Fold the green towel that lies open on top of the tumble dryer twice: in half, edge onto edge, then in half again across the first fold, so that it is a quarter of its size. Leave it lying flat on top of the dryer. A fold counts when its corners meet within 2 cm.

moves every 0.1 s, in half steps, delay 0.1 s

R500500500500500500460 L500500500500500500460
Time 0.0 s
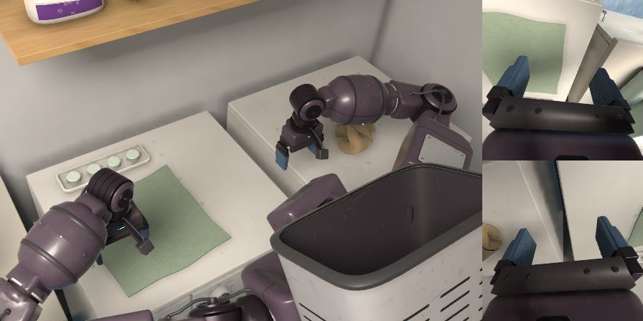C544 R553746501500600499416500446094e637712518 L451743424501600500416500446094e411720350

R496502495500496500460 L502502501500504500460
R485504489500488500460 L502506501500512500460e501492498
R474510481500476500500 L502510501500522500500e503482495
R466512474503468499460 L503512502501528503500e502486497
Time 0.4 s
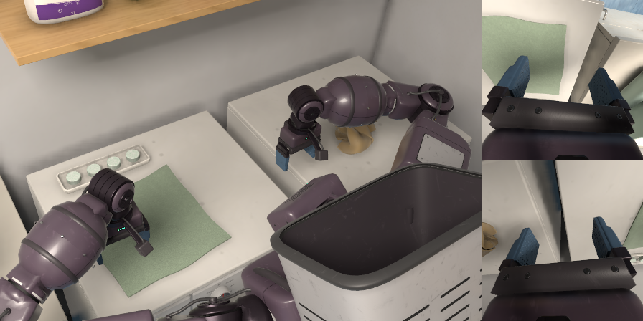C544 R551746499500600499419500441077e635713519 L452744424500600500413500450086e411719350

R463514468503464499470 L506514501501534503462
R459514466503462499500 L506516501501536503500
R457516467500460500500 L504518500500536500500
R457514467502460501500 L503516502500536500500
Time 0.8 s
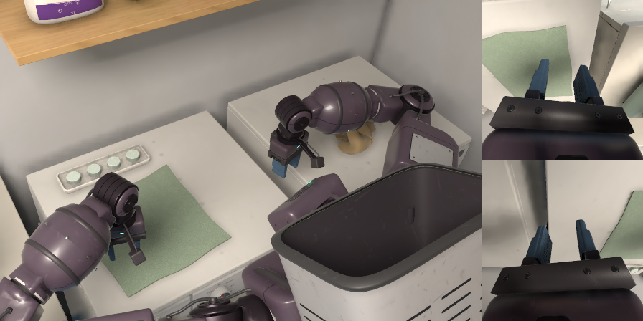C544 R542750492500600501439501421040e622717523 L453748424499600500403499475041e411719350

R459514466502460501500 L506516501499536502500
R459516466503460499500 L506516501501536503500
R460516469503462499500 L505518503501536503500
R460514469502462501500 L503518502501536503500
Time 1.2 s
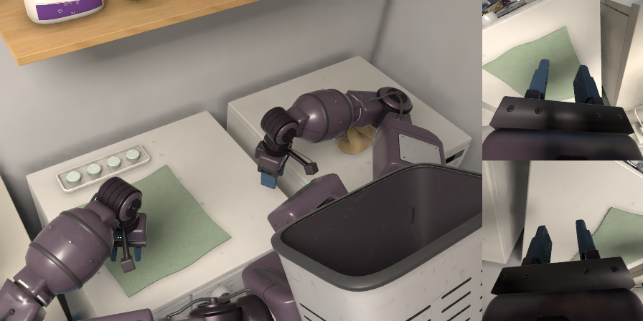C544 R534753485500600503463502407040e609721525 L454751425498600501400498500041e411722351

R462514470502460501500 L506516501499536502500
R464516471500460500500 L504516500500536500500
R463518472501462498500 L503518502500536500500
R465516473503462499500e451502498 L503518502501536503500
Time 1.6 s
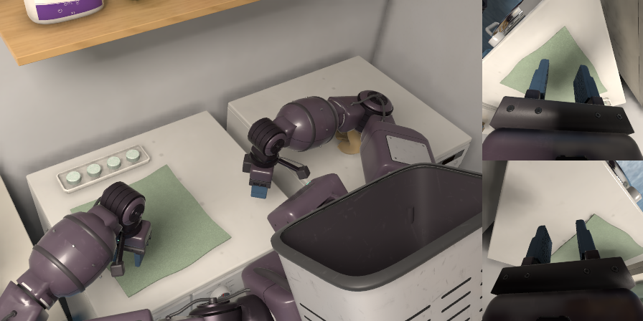C544 R527755480499600503487503401040e601724525 L455754425498600501403497522041e411724352

R462518470502460501500e451484498 L505520503501536503500
R458522465502460501500e446488495 L506526501501536503500
R454530463500460500500e439506491 L506532501499536502500
R453532465503462499500 L506536501499536502500
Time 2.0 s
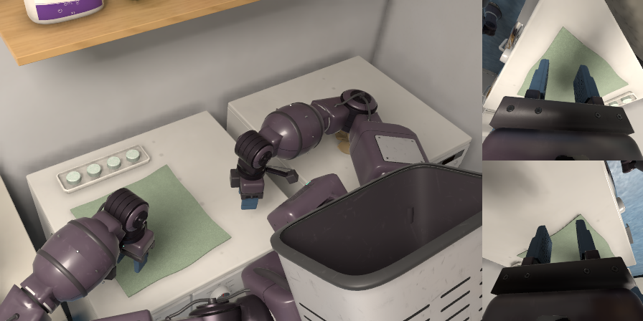C544 R519760473499600504514504401040e590723524 L456758425496600503411495546041e411728352

R457532467502462501500 L505536503500536500500
R459532466502460501500 L503536502502536501500
R463534468500462500500 L504536500501536503500
R465532472503464499500 L506536501501534503500
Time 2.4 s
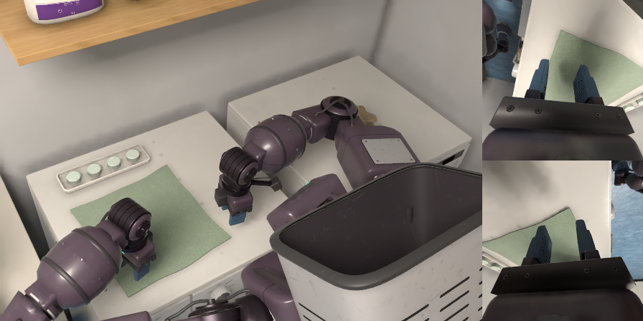C544 R511766467497600505541505409040e578727522 L457766426496600504426495567041e411732352

R471528479502470501500 L503530502500528500500
R478518483502476501500 L502522501500522500500
R487512490500486500500 L502512501500512500500
hold
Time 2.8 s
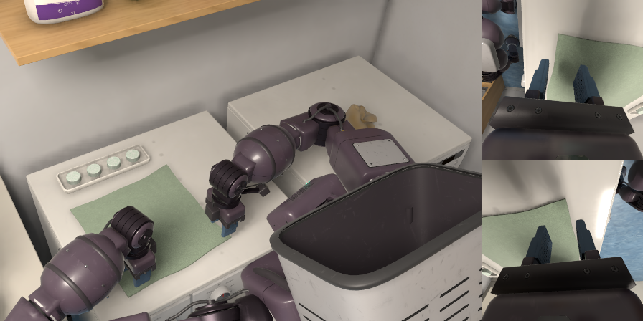C544 R505772462497600505559506419040e570731519 L458771426496600505440494580041e412735352

hold
hold
R497520501 L502520501
R493538501 L501540503502502501500
R493546501 L500548504
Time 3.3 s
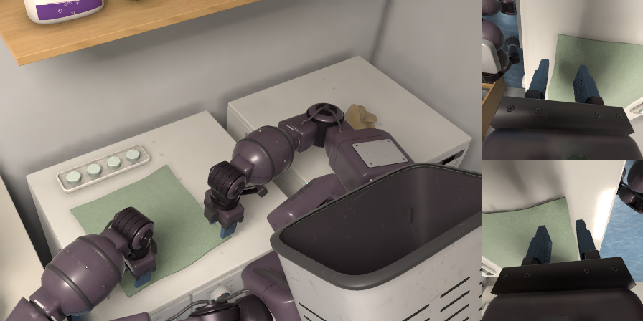C544 R505774462496600505559506419040e570733518 L458774426497600505440494580041e412738351

R496536500 L498538503
R498530499499498502500 L500528500
R500524500 L500526500
R500518500500500500500
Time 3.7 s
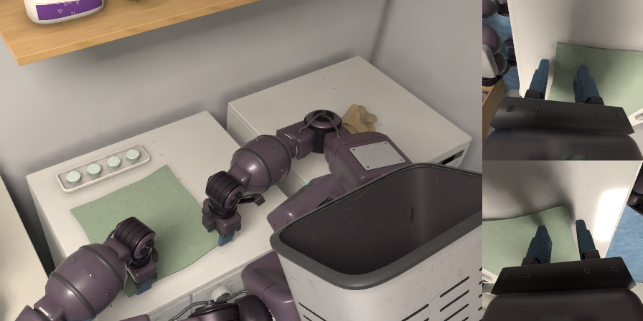C544 R504781462496600505560506420040e571737518 L458781426496600506441493581041e413741351

L500506500
R500500500
hold
hold
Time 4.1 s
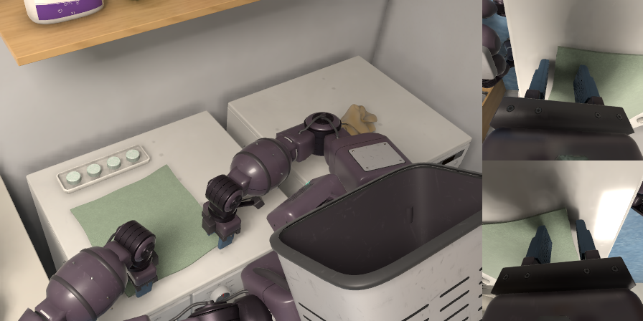C544 R504783462496600505559506420040e570738518 L458783426496600506441493581041e413741351

L499502502
R500504500 L500504500
R500506500 L500506500
R500508500 L500508500
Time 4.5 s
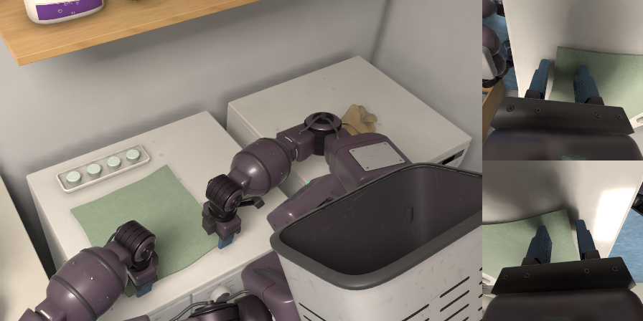C544 R504783462496600505559506420040e570738518 L458783427496600506441493581041e413742351

R500506500 L499506502
R500506500 L500506500
R500506500 L500504500
hold
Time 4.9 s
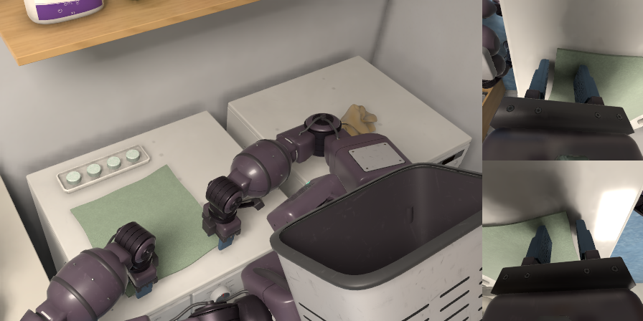C544 R504785462496600505559506420040e571739518 L458785427496600506441493581041e413742351

hold
hold
L500502500
R499504502 L500504500
R499506502 L500506500
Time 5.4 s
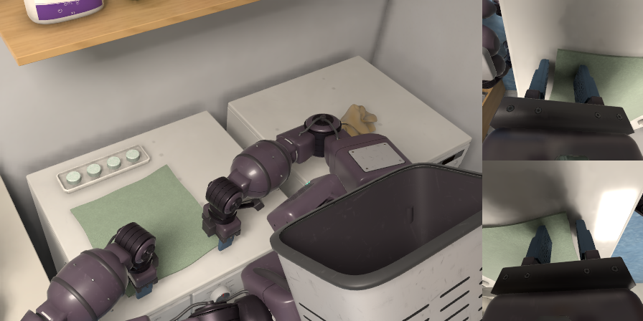C544 R504785462496600505559506420040e571739518 L458785427496600506441493581041e413743351

R500508500 L500508500
R500508500
hold
hold
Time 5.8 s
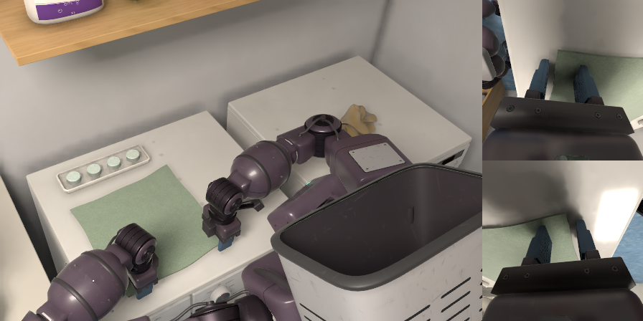C544 R504786462496600505559507420040e571739518 L458785427496600506441493581041e413743350

R498506503500500500490 L498506503497500501490
R495506504 L496506507
R493506508500500500480 L493506508500500500479
R491504511 L491504511
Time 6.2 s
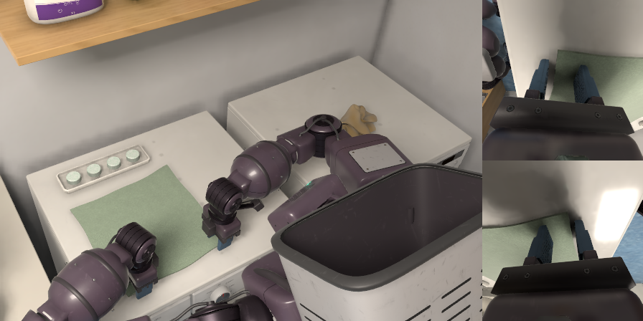C544 R503786463495600505559507420024e571739518 L457785427496600506441493581034e413743351

R494504510498500499490 L492504509500500500476
R493506512498500499490 L493504508
R491506511500500500492 L492506509498500499492
R491506511500500500492 L492504509498498499493
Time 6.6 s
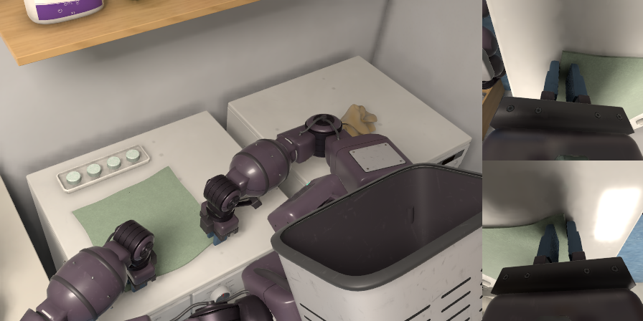C544 R502785464496600505559506420014e571739518 L456785429496600506441493581013e413743352

R492506509501500498493 L492506509498498499494
R496506507501500498493 L494506506500500500494
R498508503500500500494 L496508503500500500495
R499508502498500499495 L497506501499500502495
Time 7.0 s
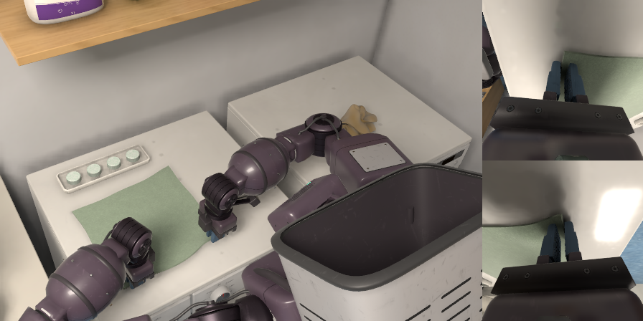C544 R501785466496600506559507420010e571739518 L455784430496600506441493581011e413744353

R499510502498500499495 L497508501497500501495
L497508501
hold
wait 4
R498498503 L496496503
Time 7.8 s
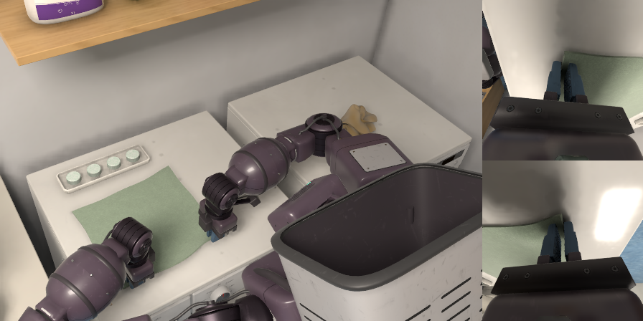C544 R501785466495600505559507420009e571739518 L455784430496600506441493581010e413744353

R497486505 L497484505
R492472509492500493500 L497472510492498493500
R490466513484498487500 L498464512485498489500
R486460522478498483500 L491462520479498484500
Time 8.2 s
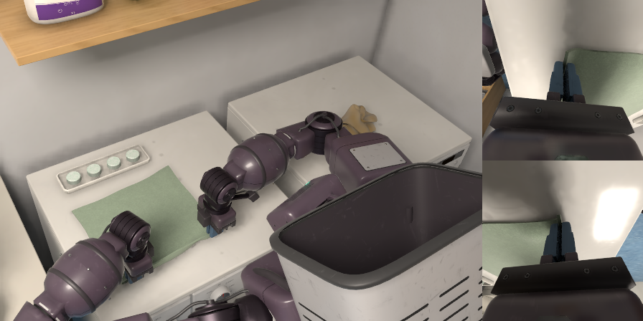C544 R501781467498600502559503420003e571737518 L455780431499600502440497580004e412743354

R479462529476500482500 L485462531476498482500e496486553
R468462541472500480500 L476462544472500477500e494472563
R460464551472500477500 L465462554472500477500e493458570
R453464563478500483500 L458464563479500484500e494450568
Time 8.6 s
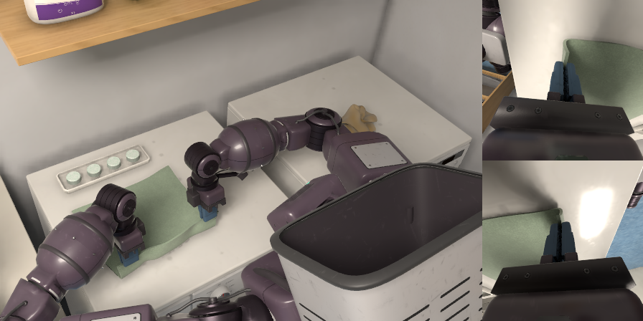C544 R494772475513598482558478422003e568733517 L450771440513598482441522578004e411737368

R448468569489500491500 L451466571489500491500e497442563
R445468574 L448468576e502442558
R443474578503500502500 L445472577503500502500e505462556
R441488581506500506500 L443488581507500504500e507490557
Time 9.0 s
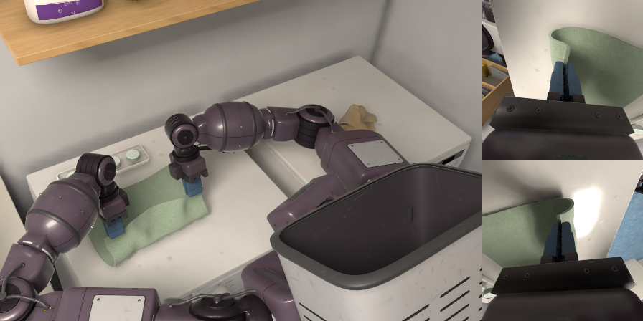C544 R485765488517596477557472423003e563730516 L441765452517596477442528577004e411729377

R439504585508500507500 L440504583508500507500
R440518583509500508500 L441518581509500508500
R442528580511500509500 L443526578511500509500
R446536575510500506500 L445536570
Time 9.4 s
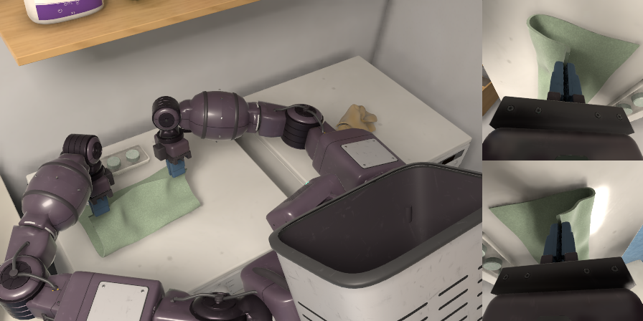C544 R472767506512598483559479422003e552727510 L428766471512598484441520578004e413729392

R450542573507500504500e446500461 L448544569507500504500
R456542562505500503500e447500459 L453544559
R465532549505500503500 L464534548504500505500
R481518530505500503500 L480520528
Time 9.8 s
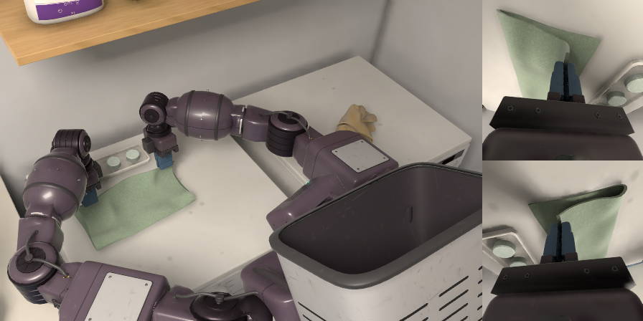C544 R464774518511598485559482421003e544727504 L419773482511598486441518579004e416732400

R492510514
hold
hold
hold
